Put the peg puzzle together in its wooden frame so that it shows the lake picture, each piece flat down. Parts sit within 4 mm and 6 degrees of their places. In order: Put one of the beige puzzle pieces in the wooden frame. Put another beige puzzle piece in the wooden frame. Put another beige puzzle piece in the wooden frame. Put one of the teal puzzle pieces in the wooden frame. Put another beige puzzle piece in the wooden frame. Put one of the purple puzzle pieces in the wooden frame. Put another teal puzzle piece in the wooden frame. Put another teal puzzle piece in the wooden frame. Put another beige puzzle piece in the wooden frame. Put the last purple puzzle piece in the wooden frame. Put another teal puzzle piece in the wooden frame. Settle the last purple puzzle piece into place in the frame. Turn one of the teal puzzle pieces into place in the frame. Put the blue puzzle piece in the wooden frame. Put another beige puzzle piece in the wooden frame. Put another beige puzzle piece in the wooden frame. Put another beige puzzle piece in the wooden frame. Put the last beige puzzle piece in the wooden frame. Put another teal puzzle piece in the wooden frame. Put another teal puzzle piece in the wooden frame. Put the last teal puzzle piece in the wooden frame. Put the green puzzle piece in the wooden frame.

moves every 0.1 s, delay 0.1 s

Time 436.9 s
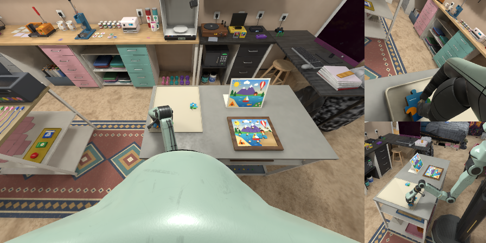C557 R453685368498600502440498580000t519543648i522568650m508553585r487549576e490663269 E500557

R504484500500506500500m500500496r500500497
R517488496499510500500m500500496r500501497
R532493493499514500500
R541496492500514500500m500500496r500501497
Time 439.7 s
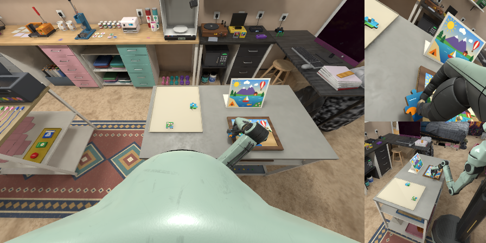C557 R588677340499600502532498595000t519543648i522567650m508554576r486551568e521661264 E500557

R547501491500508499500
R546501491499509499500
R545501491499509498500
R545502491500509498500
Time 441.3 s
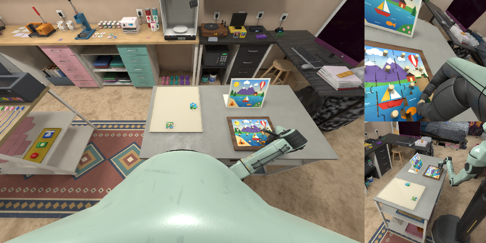C557 R638683329501600502570498571000t519543648i522567650m508554576r486551568e543652268 E500557

R498505500
hold
Rt504513496i502487496
hold
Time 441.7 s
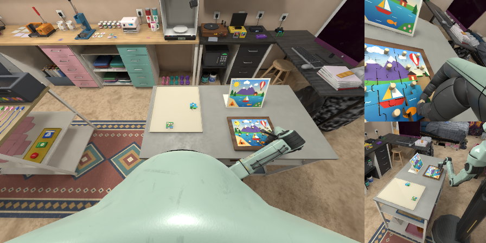C557 R638684329501600502570498571000t520543648i522567650m508554576r486551568e542652268 E500557

hold
hold
hold
hold
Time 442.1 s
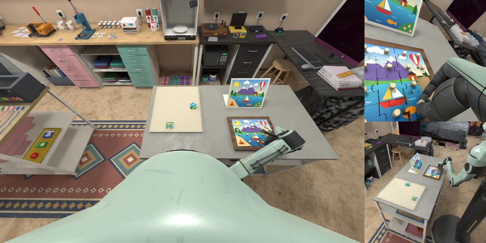C557 R638684329501600502570498571000t521543648i522567651m508554576r486551568e542652268 E500557

R499500500
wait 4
R500501499
R501502499
hold
Rt501513496i502487495
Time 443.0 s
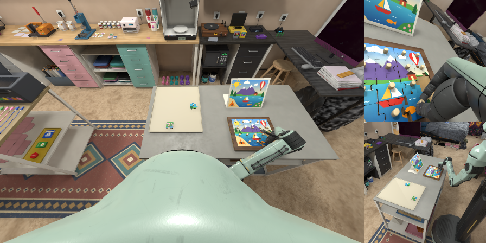C557 R638685329501600502570498571000t521543648i522567651m508554576r486551568e543652268 E500557

R499500500
hold
hold
hold
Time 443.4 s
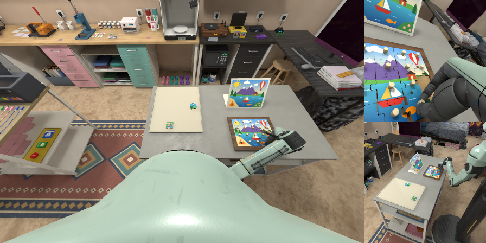C557 R638685329501600502570498571000t520543648i522567650m508554576r486551568e543652268 E500557

R499500500500501500500
R499501500
R499501500500501500500
hold
R498501500
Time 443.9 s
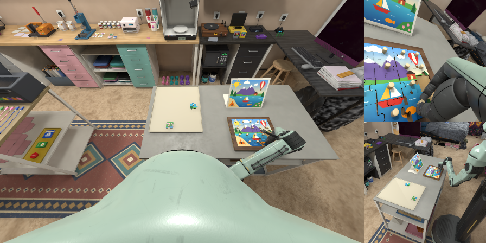C557 R639685329501600502571498570000t520543648i522567650m508554576r486551568e542652268 E500557

R498502500
R499502500
R499502500
hold
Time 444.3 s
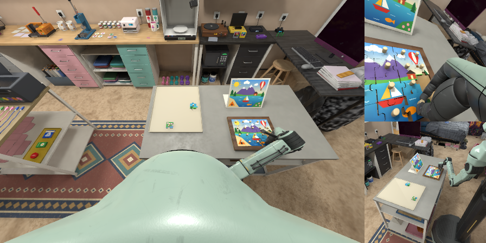C557 R639685329501600502571498570000t520543648i522567650m508554576r486551568e542652268 E500557

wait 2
R499501500
R498501500500501500500
hold
R498500500500501500500
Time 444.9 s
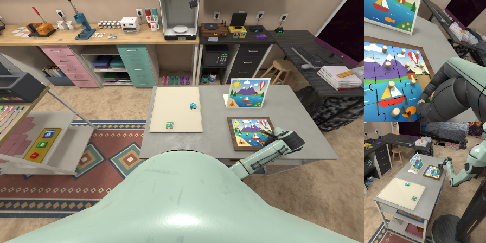C557 R638686329501600502572498570000t520543648i522567650m508554576r486551568e542652267 E500557

R498500500
R497501500500501499500
hold
R498501500500501500500
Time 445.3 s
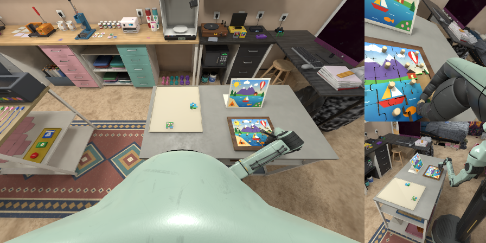C557 R638686329501600502573498569000t520543648i522567650m508554576r486551568e541653267 E500557

hold
hold
R499500500
hold
hold
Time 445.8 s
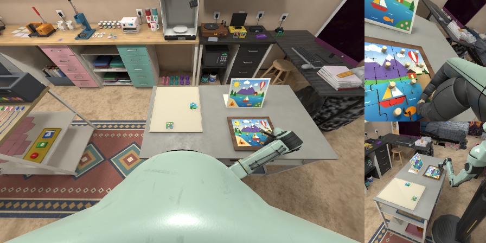C557 R638686328501600502573498568000t520543648i522567650m508554576r486551568e541653267 E500557

hold
R498500499500500499500
R498501499
R498502499501500498500
R498502499502500498500
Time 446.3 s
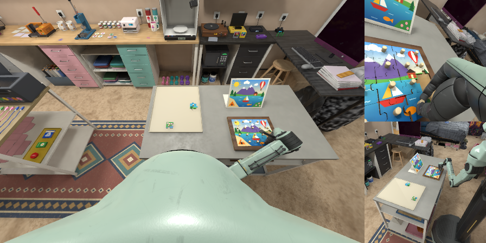C557 R638686328503600503573496568000t520543648i522567650m508554576r486551568e540653267 E500557

R498502499502500498500
R498502500501500498500
R498502500501500498500
hold
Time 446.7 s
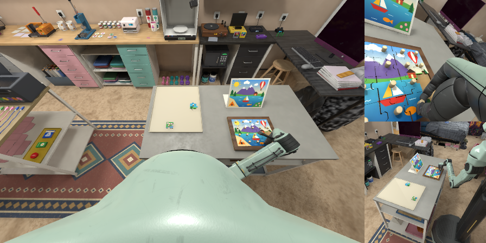C557 R638687328506600505573492568000t520543648i522567650m508554576r486551568e538655265 E500557

R499502500
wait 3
Rt502511497i502489496
R498501500t501509498i501490497
Rt501508498i501491497
R497502500t501507498i501492497
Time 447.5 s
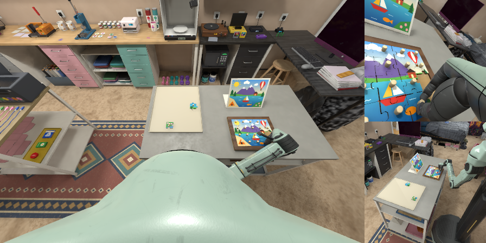C557 R638687328506600505573492568000t520543649i522568651m508554576r486551568e538655265 E500557

hold
R497502501t501506499i501492498m500500501r500500501
Ri501492498
Ri501493498m500499502r500499502
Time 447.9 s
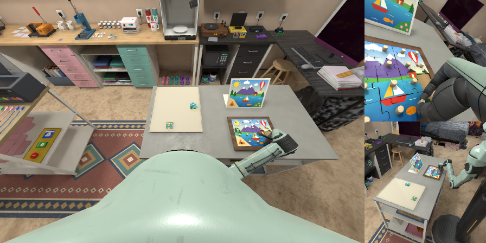C557 R637687328506600505573492568000t520543649i522568651m508554577r486551569e537655265 E500557

hold
Rm500500502
Rt501505498r500500501
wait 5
R498501500
R497501500500499500500
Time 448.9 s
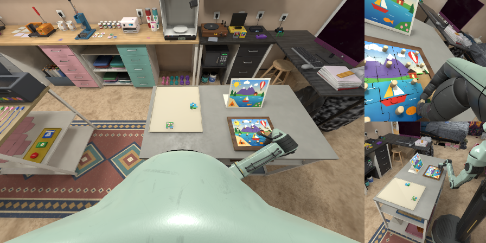C557 R637687328506600505573492568000t520542649i522568650m508554579r486551570e537655265 E500557

hold
R498501501
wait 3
Rt501503499i501497499
Rt501500500i500499500
Rt500499500i500501500
R498501500
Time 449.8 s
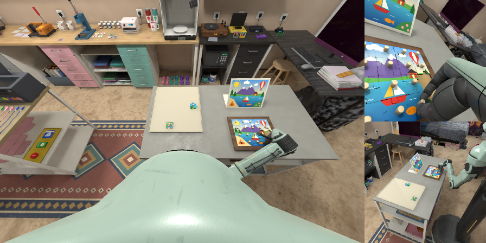C557 R637687329506600505572492568001t519542648i521570651m508554579r486551570e537655265 E500557

Rt500499500i500501500
Rt500498500i500501500
Rt500494500i499505499
Rt500489500i498510499m500500502r500499504
Rt500487500i499509499r500499506
Rt500488500i499505500m500497506r500499506
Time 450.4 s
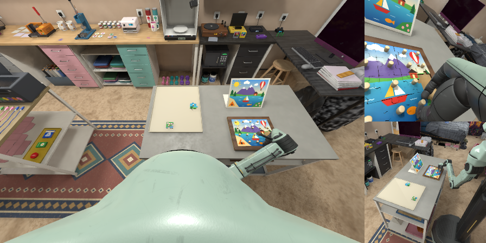C557 R637687328506600505572492568014t519534648i520579650m508554581r487550574e537655265 E500557

Rm500498506r500499505
Rt500495501m500500503
Ri500499500m499500503r500499502
Rt500499501m499500503
Rm500500503r500500501
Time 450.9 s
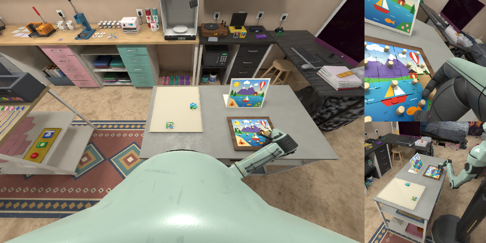C557 R637687328506600505572492568018t519528649i520580650m508551588r487548579e537655265 E500557

Rt500500501m500501502
Rt501501501
hold
Rt500501500
Rt500502500
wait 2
Rt500503499
hold
Rt500503499
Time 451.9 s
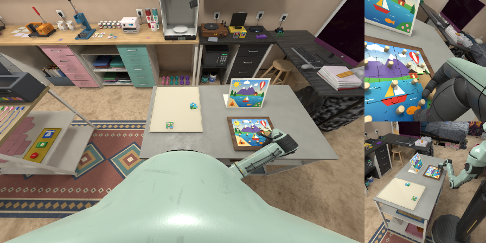C557 R637687328505600505572492568016t520531649i520580650m508552589r487549580e537655265 E500557

R499501501
R499499501
R499497501
R499494500
R499492500
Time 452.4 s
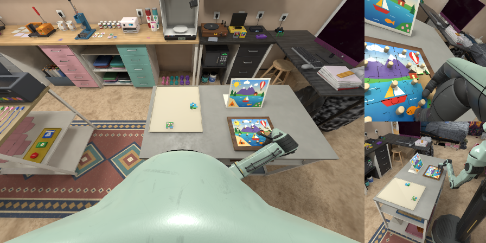C557 R636686329506600505572492568014t520532648i520580650m508552589r487549580e537655265 E500557

R499489500
R498487500
R498486501500498500500
R498487501500495500500
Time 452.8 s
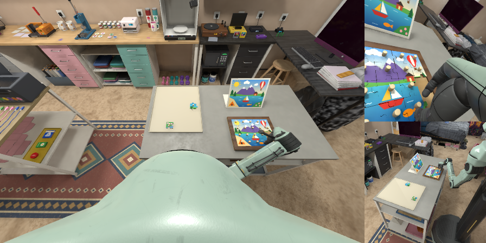C557 R636681328506600506572492569014t520533648i520580650m508552589r487549580e539654266 E500557

R495491502500492500500
R489496504500488500500
R482498506499485500500
R473499509499484501500
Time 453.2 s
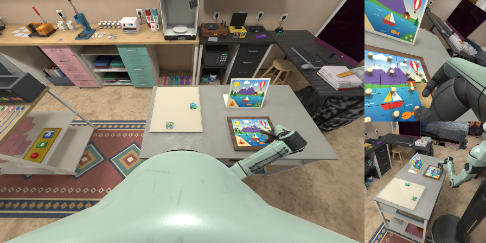C557 R633677330505600506561492579014t520533648i520580650m508552589r487549580e540654266 E500557

R466500513499483501500
R460500515499483501500
R457500517500484501500
R455501518500484501500
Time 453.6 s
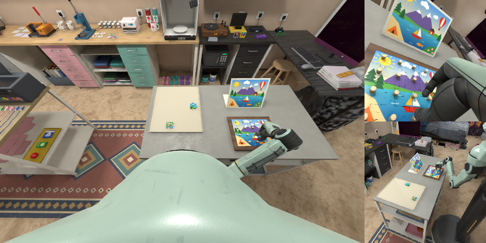C557 R618677337503600506539493592014t520533648i520580650m508552589r487549580e535656266 E500557

R454500519500484501500
R454500519500485501500
R455500520499486501500
R456500520499486501500
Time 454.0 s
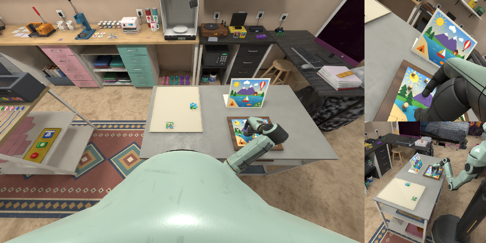C557 R598676345502600506517494598014t520533648i520580650m508552589r487549580e529658268 E500557

R455501521500485501500
R455501522500485501500
R457501523499485501500
R458501523499484501500
